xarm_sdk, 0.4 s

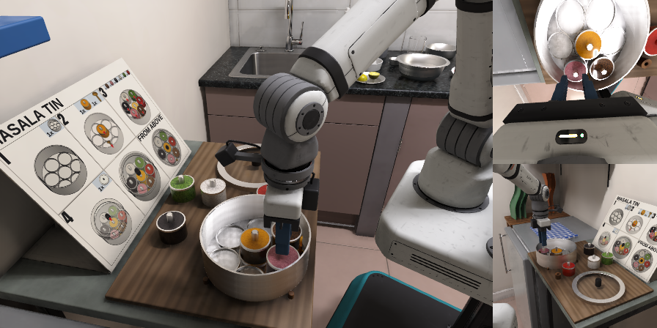R 250 474 101, 0 0 -100, 41 -91 0, 28. Camera 72 793 490, 51 -65 -56, -80 -60 -3
arm.set_servo_cartesian([250.4, 473.8, 101.5, -180.0, 0.1, 24.5])
arm.set_gripper_position(215)

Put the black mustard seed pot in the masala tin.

arm.set_servo_cartesian([251.5, 473.8, 109.3, -180.0, 0.1, 24.5])
